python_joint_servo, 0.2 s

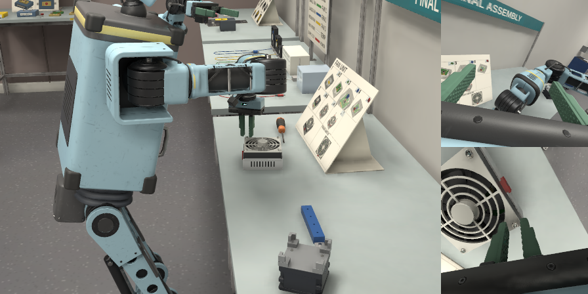R joints 100 -2 -102 83 -93 78 -145, 413 84 86, 0 -1 -100, -77 64 -1, 18. L joints 44 47 13 134 -79 64 2, 386 216 460, 49 -87 -7, -86 -49 14, 110. Torso joints 489. Base. Camera -220 -1513 756, 29 87 -39, 94 -33 -2
right.servo_j([1.748, -0.034, -1.779, 1.444, -1.623, 1.363, -2.525])
right.gripper.move(0.018)
left.servo_j([0.762, 0.814, 0.230, 2.339, -1.381, 1.118, 0.043])
left.gripper.move(0.110)
torso.move(0.489)
base.move(0.000, 0.000, 0.000)

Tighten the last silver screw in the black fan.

right.servo_j([1.748, -0.035, -1.781, 1.443, -1.624, 1.361, -2.567])
